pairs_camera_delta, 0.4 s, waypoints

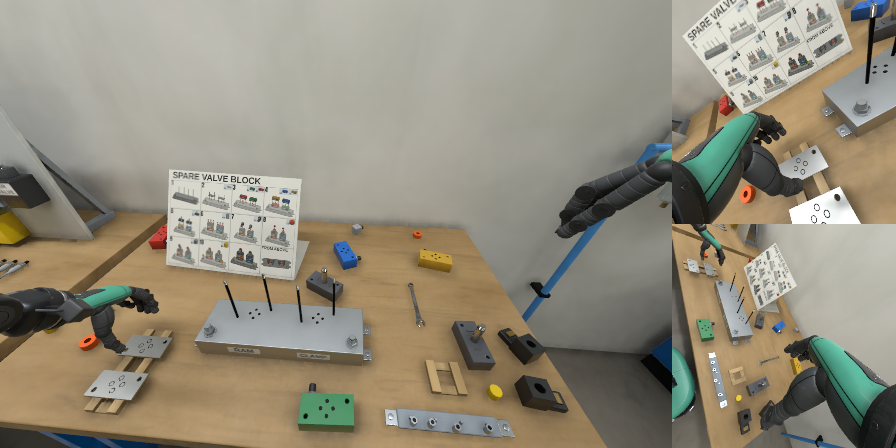R 296 29 225, -1 83 56, -60 -45 66, 96, tips 15 -12 123, 21 106 124, 4 106 125, -13 107 122, -28 104 102. L -419 215 494, 10 83 55, -7 55 -83, 72, tips 15 -3 124, 21 -90 125, 4 -90 125, -12 -91 122, -27 -91 109. Base. Camera 539, 1 -83 -56

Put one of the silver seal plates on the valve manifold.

R: position x=+0 y=+0 z=+0 thumb thumb_x=+0 thumb_y=+0 thumb_z=+0 index index_x=+0 index_y=+0 index_z=+0 ring ring_x=+0 ring_y=+0 ring_z=+0 | L: position x=-1 y=+45 z=+32 rotation rx=+0.0 ry=+0.4 rz=+0.2 grip=-1 thumb thumb_x=+0 thumb_y=-1 thumb_z=+0 index index_x=+0 index_y=+1 index_z=+0 middle middle_x=+0 middle_y=+1 middle_z=+0 ring ring_x=+0 ring_y=+2 ring_z=+0 little little_x=+0 little_y=+0 little_z=+0
